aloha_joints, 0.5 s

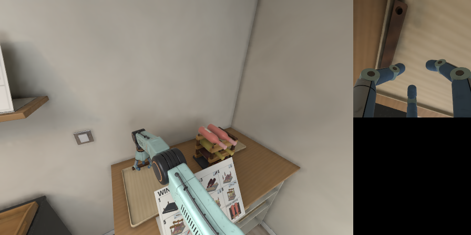R joints -7 68 36 -1 68 -164, 714 81 69, 7 0 -100, -98 16 -7, 47, tips 0 -23 147, 30 18 147, -31 18 147. Torso joints 320. Base. Camera 50 168 743, 80 -41 -44, -45 -89 0
[-0.115, 1.183, 0.629, -0.019, 1.193, -2.861, 0.33, 0.000, -0.023, 0.147, 0.030, 0.018, 0.147, -0.031, 0.018, 0.147, 0.320, 0.000, 0.000, 0.000]

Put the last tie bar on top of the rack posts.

[-0.114, 1.222, 0.638, -0.019, 1.144, -2.861, 0.98, 0.000, -0.079, 0.147, 0.069, 0.041, 0.147, -0.070, 0.040, 0.146, 0.320, 0.000, 0.000, 0.000]
